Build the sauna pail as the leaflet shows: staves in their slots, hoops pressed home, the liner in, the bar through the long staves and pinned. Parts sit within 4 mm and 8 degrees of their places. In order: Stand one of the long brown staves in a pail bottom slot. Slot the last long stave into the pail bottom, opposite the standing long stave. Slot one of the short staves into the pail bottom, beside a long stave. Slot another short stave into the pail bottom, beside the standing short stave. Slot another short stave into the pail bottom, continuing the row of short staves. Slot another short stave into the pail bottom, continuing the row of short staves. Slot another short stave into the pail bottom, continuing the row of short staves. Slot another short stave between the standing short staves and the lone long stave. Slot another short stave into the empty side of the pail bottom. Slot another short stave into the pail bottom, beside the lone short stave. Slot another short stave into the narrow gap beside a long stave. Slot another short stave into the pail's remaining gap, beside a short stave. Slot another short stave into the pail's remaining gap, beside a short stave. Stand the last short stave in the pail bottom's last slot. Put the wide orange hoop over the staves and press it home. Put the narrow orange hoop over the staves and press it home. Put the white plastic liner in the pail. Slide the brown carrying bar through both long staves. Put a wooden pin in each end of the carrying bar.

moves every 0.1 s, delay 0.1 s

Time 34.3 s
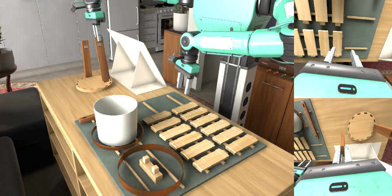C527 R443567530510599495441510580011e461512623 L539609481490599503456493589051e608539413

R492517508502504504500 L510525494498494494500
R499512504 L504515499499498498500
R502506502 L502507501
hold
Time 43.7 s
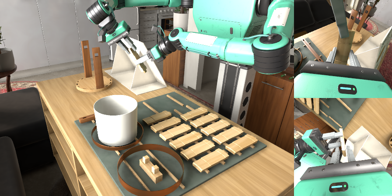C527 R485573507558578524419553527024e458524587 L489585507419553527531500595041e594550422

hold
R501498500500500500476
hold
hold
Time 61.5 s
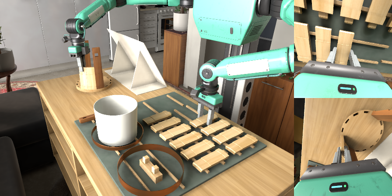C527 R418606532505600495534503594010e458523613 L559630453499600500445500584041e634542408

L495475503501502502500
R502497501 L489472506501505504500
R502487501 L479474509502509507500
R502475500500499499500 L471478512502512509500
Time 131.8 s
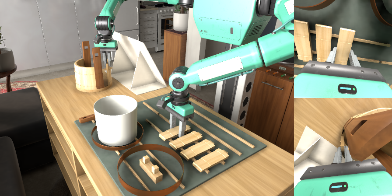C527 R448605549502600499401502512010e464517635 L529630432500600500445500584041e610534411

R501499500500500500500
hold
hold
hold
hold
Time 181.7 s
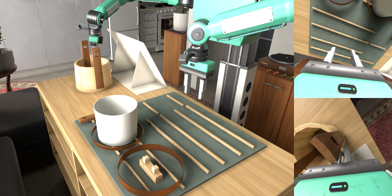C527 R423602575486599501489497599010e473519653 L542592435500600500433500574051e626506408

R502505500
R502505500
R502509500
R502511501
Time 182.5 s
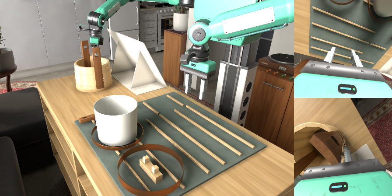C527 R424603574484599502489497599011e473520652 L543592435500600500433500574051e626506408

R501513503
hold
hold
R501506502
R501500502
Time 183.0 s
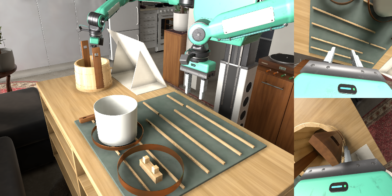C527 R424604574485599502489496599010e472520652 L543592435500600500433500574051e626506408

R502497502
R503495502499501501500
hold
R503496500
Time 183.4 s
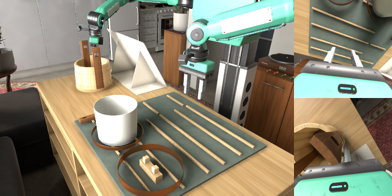C527 R424603575485599501490497599010e473520653 L542592435500600500433500574051e626506408

hold
R501499500
hold
hold
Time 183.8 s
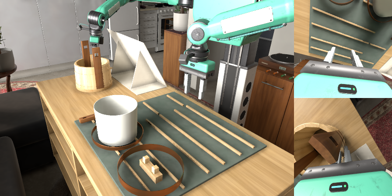C527 R424603575485599501490497599010e474520653 L542592435500600500433500574051e626506408

hold
hold
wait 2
R502499500
R503500500
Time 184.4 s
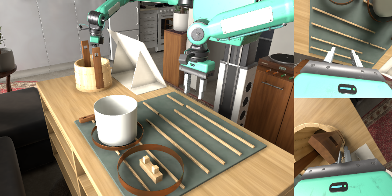C527 R424603575485599501490497599010e474520654 L542592435500600500433500574051e626506408

hold
hold
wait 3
R502501500
R502504500
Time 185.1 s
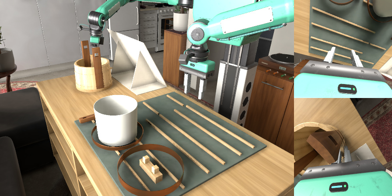C527 R424603575485599501490497599010e474520654 L542592435500600500433500574051e626506408

R502505500
R502507500e497497494
R502510500
R501513500
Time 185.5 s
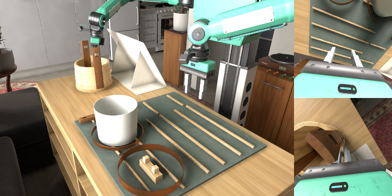C527 R425604575484599501490497599010e473520653 L543592435500600500433500574051e626506408

R501515501
R500517501
R500518502
hold
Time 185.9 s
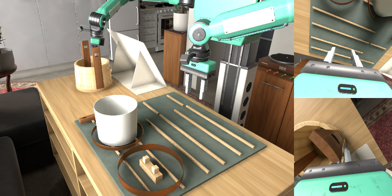C527 R425604574483599502490496599011e472519652 L543592435500600500433500574051e626506408

hold
hold
hold
hold
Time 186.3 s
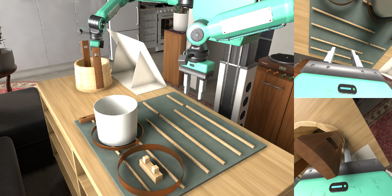C527 R424608574484599501490497599011e472520651 L542592435500600500433500574051e626506408

hold
hold
R501499500500500500500
hold
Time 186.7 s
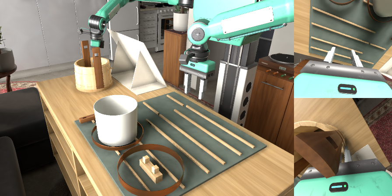C527 R424608574484599501490497599010e472520652 L542592435500600500433500574051e626506408

hold
hold
R501499501500500500518
hold
hold
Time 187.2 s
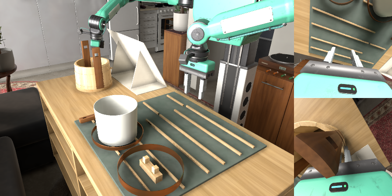C527 R424608574484599501490497599010e472520652 L542592435500600500433500574051e626506408

hold
hold
hold
hold
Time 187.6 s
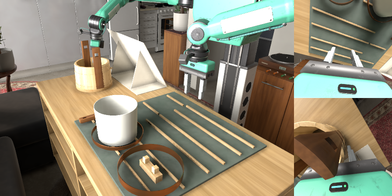C527 R424608574484599501490497599028e473520652 L542592435500600500433500574051e626506408

R504494501 L494499502500492501500
R507487502500500499540 L487499504501482501500
R509478503500500499540 L482499505501471501500
R509472503500500500540 L480499505501463502540
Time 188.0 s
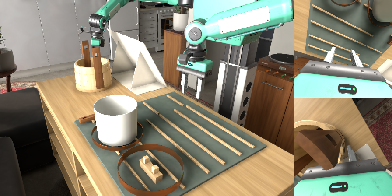C527 R425606575484599501490497599029e473520653 L540592436499600500427499568051e623506408

R509469501500500500540 L479498506502459502540e480499505
R509469499500500500531 L478498506503458502540e479497506
R507467495 L477498505503458502534
R506467492501501500500 L478499505504458501500
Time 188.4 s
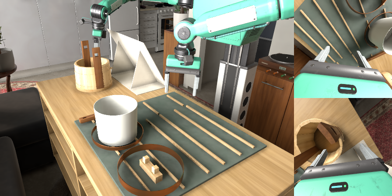C527 R429593575485599501490498599110e476519658 L529592438496600502401496511095e615506410

R506466489501503500500 L478499506504457501500
R505467485500504500500 L478499506504458501500e481499507
R502471479500505500500 L479498506504458501500
R499475474500506501500e485485475 L479497506505458500500
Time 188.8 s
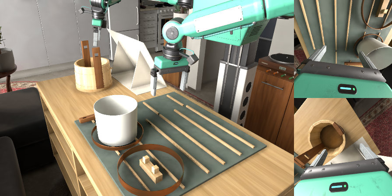C527 R430578571485599502493497600110e475516656 L519592440493600505414497449110e607506413

R497481469500507501500 L479498506505458500500
R496486465500507501500 L478499507505458500500
R495491463500508501500 L478499508506458500500e480498510
R494493463500508501500 L479499509507458499500
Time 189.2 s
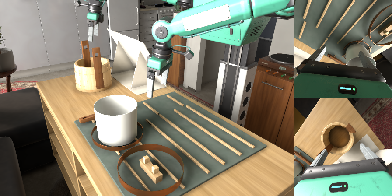C527 R429570558484599503503497600110e469510644 L509591443490599507462502407110e599506416

R495493463500508501500 L479497508506458499500
R497494463500508501500 L478497507506458499500
R496497463500508501500 L478498506507458499500
R494499462500508501500 L478500506508459499500
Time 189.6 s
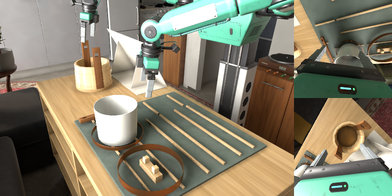C527 R426568541484598506516497599110e463506627 L498590446487599509525512404110e591505420

R494501462500508501500e492494456 L478500506508459498500
R495502462499508502500 L478500506509458498500
R496502463499508502500 L478499506509458498500e479500515
R496503464500507502500 L478498506509459497500e480500516
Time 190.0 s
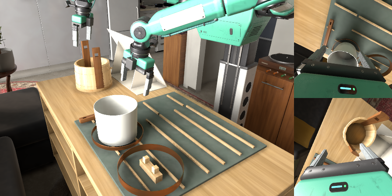C527 R423569524483598508529497596110e460504609 L488591449483598512577521440110e584505425

R496503464500507502500 L478497506509459497500
R495503463499508502500 L478498505509459497500
R494504462499508501500 L479498505510459497500
R493505463500508501500 L479498506511459496500
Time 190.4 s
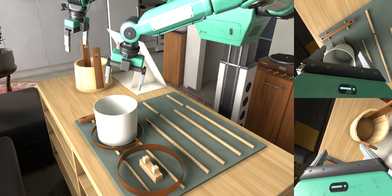C527 R421570510482598510538498592110e459505592 L478590451480597514597521492110e576505431

R495504464500507502500 L479498506511460496500
R496503467499507502500 L479497506510461496500
R497502473499506502500 L482497505509465497500
R498502479500504502500 L485497505508471497500
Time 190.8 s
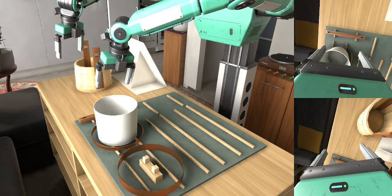C527 R418573492482598512550499586110e462508573 L467590453476596516580510559110e569506438

R500500484500503501500 L488497504506479498500
R501499489 L491498503504487499500
R501498495 L496499501502494500500
hold
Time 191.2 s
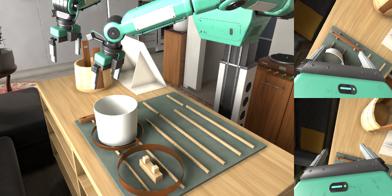C527 R417574485482598512554499584110e465509564 L460589455474595517556501583110e564507443

L502498500
hold
hold
hold
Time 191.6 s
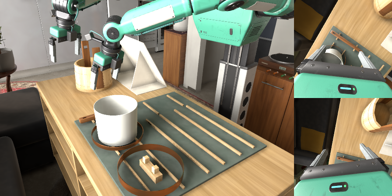C527 R417574484482598512554500584110e465509563 L460589455474595517555500584110e564507443

B501503505
B502511519
B503521536
B503528548
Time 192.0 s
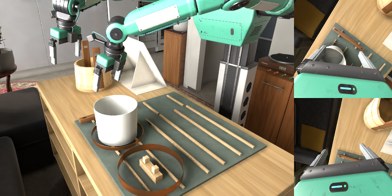C527 R420574475482598511551500586110e466509558 L465589448473595515551500586110e568508440

B504530552
B504527547
B503518533
B501509514
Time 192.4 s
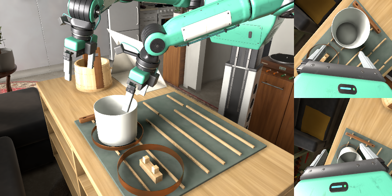C527 R445573436479597509538499593110e476509526 L493589415470595512538500592110e594507424

B503510506
B507522508
B512536512
B515547516
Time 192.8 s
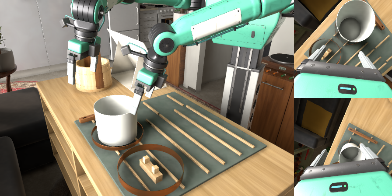C527 R447574432480598507536500593110e480509516 L496589412471595510536501593110e602507419

R510497491 B516553518
B515551517
B514544515
B510532511
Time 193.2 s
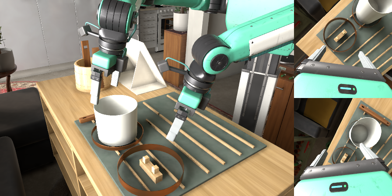C527 R474574397479597508530499595110e496509490 L523590380470595510531500595110e623508399

B505517506
hold
hold
hold
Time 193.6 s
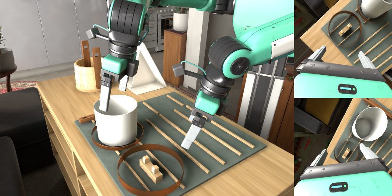C527 R478573391479597507529500596110e503509481 L528589375470595509529500596110e631507392

hold
hold
hold
hold
